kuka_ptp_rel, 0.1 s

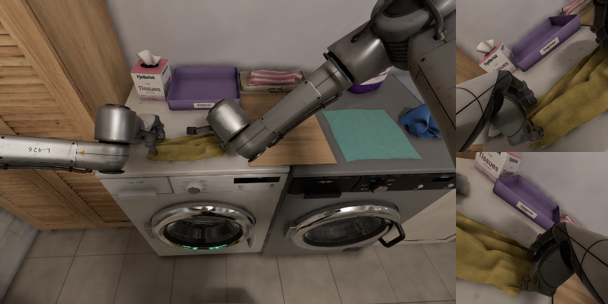R joints 101 30 -120 112 38 -62 130, 632 20 35, 8 0 -100, 100 0 8, 36, tips 14 25 134, 25 76 135, 7 77 135, -11 77 131. L joints 65 67 -89 126 24 -65 96, 613 225 37, 8 0 -100, -100 -1 -8, 43, tips 14 -21 134, 25 -80 135, 6 -81 135, -11 -81 132. Torso joints 702. Base. Head 0 49. Camera 134 2 548, 66 0 -76, 0 -100 0

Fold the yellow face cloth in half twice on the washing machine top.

R: PTP_REL {A1 -0.33, A2 -0.12, A3 -0.04, A4 -0.21, A5 -0.26, A6 -0.04, A7 0.05}
R: GRIP(35.9)
L: PTP_REL {A1 -0.62, A2 -0.06, A3 -0.02, A4 -0.20, A5 -0.96, A6 0.62, A7 0.01}
L: GRIP(45.8)
